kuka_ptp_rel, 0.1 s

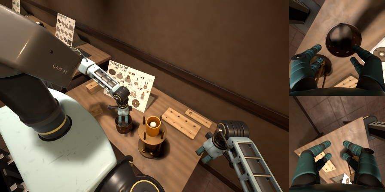R joints 71 78 -75 117 -95 88 65, 408 -332 260, 0 0 -100, -90 44 0, 29, tips 19 -22 131, 19 23 131, -19 22 131, -19 -22 131. L joints 88 44 -119 120 -107 65 119, 356 144 138, -1 -1 -100, 77 64 -1, 74, tips 18 45 131, 19 -45 131, -19 -45 131, -19 45 131. Torso joints 786. Base. Camera 61 -250 857, 54 43 -72, 65 -76 2

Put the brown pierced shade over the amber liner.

L: PTP_REL {A1 -0.21, A2 0.16, A3 -0.14, A4 -0.31, A5 -0.17, A6 -0.27, A7 -0.34}
L: GRIP(73.9)
